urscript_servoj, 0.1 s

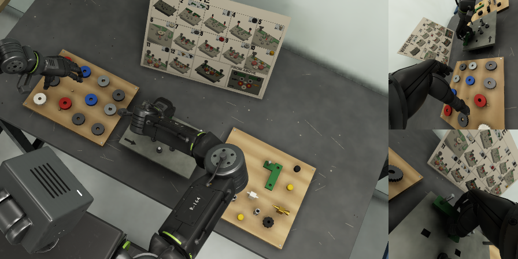R joints 83 13 -115 92 41 -68 101, 531 7 47, -1 -4 -100, 100 -2 -1, 11, tips 14 24 90, 14 56 91, 5 38 53, -9 36 47, -18 35 42. L joints 72 81 -87 117 87 -42 -11, 450 282 144, 0 0 -100, -71 71 0, 81, tips 13 10 103, 18 -89 104, 3 -90 105, -11 -90 102, -24 -88 86. Torso joints 810. Base. Camera 34 -251 1396, 35 10 -93, 46 -89 8
servoj([1.4497, 0.2222, -2.0063, 1.6094, 0.7158, -1.1840, 1.7542]) # right
rq_move(222) # right
set_thumb([0.014, 0.024, 0.090]) # right
set_index([0.014, 0.056, 0.091]) # right
set_middle([0.005, 0.038, 0.053]) # right
set_ring([-0.009, 0.036, 0.047]) # right
set_little([-0.018, 0.035, 0.042]) # right
servoj([1.2638, 1.4097, -1.5187, 2.0504, 1.5265, -0.7332, -0.1914]) # left
rq_move(0) # left
set_thumb([0.013, 0.010, 0.103]) # left
set_index([0.018, -0.089, 0.104]) # left
set_middle([0.003, -0.090, 0.105]) # left
set_ring([-0.011, -0.090, 0.102]) # left
set_little([-0.024, -0.088, 0.086]) # left
set_torso([0.810])
set_base([0.000, 0.000, 0.0000])

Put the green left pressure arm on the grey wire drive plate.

servoj([1.4417, 0.2228, -2.0064, 1.6047, 0.7102, -1.1773, 1.7576]) # right
rq_move(255) # right
set_thumb([0.015, 0.035, 0.086]) # right
set_index([0.016, 0.046, 0.087]) # right
set_base([0.000, 0.000, 0.0006])
